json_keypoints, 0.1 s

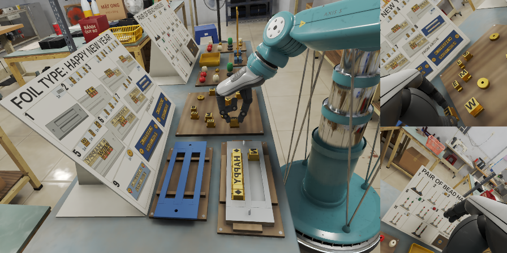R 464 -89 320, 0 0 -100, 100 0 0, 96, tips 15 -12 123, 21 106 124, 4 106 125. L 300 333 50, 0 0 -100, -97 -26 0, 6, tips 15 -31 125, 16 -60 126, 7 -45 65. Base. Camera 170 821 379, 38 -73 -56, -92 -38 -13
{"right": {"points": [464.0, -89.1, 439.8, 405.9, -89.1, 319.8, 521.9, -89.1, 319.8], "thumb": [15.0, -11.9, 123.1], "index": [21.2, 105.6, 124.3], "middle": [4.0, 106.2, 125.3]}, "left": {"points": [299.7, 333.0, 169.8, 287.6, 329.5, 49.8, 312.8, 336.2, 49.9], "thumb": [14.8, -31.0, 124.6], "index": [15.6, -59.5, 125.9], "middle": [6.6, -44.7, 64.7]}, "base": [0.0, 0.0, 0.000]}

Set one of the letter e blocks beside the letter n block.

{"right": {"points": [463.9, -89.1, 439.8, 405.9, -89.2, 319.9, 521.9, -89.1, 319.8]}, "left": {"points": [291.3, 343.9, 168.8, 282.1, 341.3, 48.8, 301.4, 346.5, 48.9], "thumb": [15.2, -38.8, 122.7], "index": [16.6, -52.4, 123.8], "middle": [6.6, -44.6, 64.5]}, "base": [-0.2, -0.1, 0.000]}
